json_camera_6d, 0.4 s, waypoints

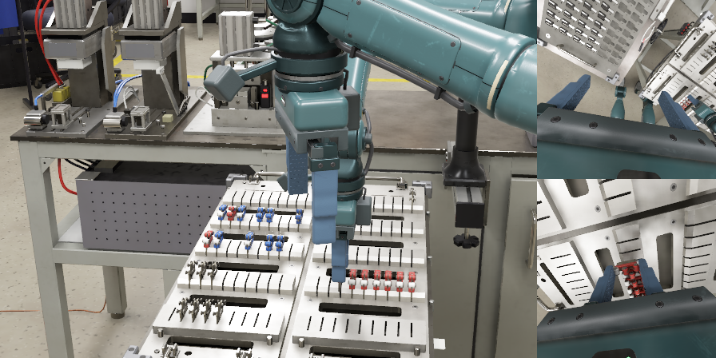R 110 134 1249, 2 93 36, 17 -36 92, 39. L 40 25 794, 2 93 37, -16 -36 92, 110. Base. Camera 1432, -2 -93 -37
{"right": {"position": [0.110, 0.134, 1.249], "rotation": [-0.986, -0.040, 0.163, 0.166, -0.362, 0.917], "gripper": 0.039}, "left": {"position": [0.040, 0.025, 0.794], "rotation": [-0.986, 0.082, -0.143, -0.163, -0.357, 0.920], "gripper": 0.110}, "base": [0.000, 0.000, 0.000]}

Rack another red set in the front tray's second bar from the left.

{"right": {"position": [0.114, 0.135, 1.255], "rotation": [-0.986, -0.041, 0.162, 0.166, -0.364, 0.916], "gripper": 0.000}, "left": {"position": [0.040, 0.025, 0.794], "rotation": [-0.986, 0.082, -0.143, -0.163, -0.357, 0.920], "gripper": 0.110}, "base": [0.000, 0.000, 0.000]}
